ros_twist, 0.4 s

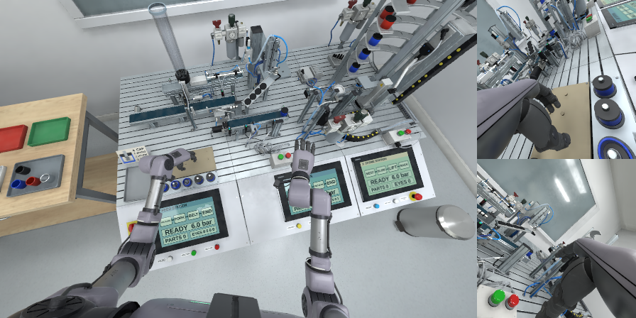R 523 -217 210, 56 -21 -80, 82 -2 57, 96, tips 15 -12 123, 26 105 124, 5 106 125, -16 106 122, -40 102 103. L 475 295 68, 2 -2 -100, -81 58 -2, 50, tips 15 -14 125, 23 -79 125, 5 -79 125, -11 -40 66, -27 -37 59. Base. Camera 216 6 886, 36 4 -93, 11 -99 0

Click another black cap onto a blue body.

right_twist: {linear: {x: 0.000, y: 0.000, z: 0.000}, angular: {x: 0.00, y: 0.00, z: 0.00}}
right_gripper: {position: 0.096}
right_thumb: {thumb_x: 0.000, thumb_y: 0.000, thumb_z: 0.000}
right_index: {index_x: 0.000, index_y: 0.000, index_z: 0.000}
right_middle: {middle_x: 0.000, middle_y: 0.000, middle_z: 0.000}
right_ring: {ring_x: 0.000, ring_y: 0.000, ring_z: 0.000}
right_little: {little_x: 0.000, little_y: 0.000, little_z: 0.000}
left_twist: {linear: {x: 0.127, y: 0.107, z: -0.023}, angular: {x: -0.01, y: -0.01, z: 0.00}}
left_gripper: {position: 0.051}
left_thumb: {thumb_x: 0.000, thumb_y: 0.000, thumb_z: 0.000}
left_index: {index_x: 0.000, index_y: 0.000, index_z: 0.000}
left_middle: {middle_x: 0.000, middle_y: 0.000, middle_z: 0.000}
left_ring: {ring_x: 0.000, ring_y: 0.000, ring_z: 0.000}
left_little: {little_x: 0.000, little_y: 0.000, little_z: 0.000}
cmd_vel: {linear: {x: 0.000, y: 0.000}, angular: {z: 0.000}}
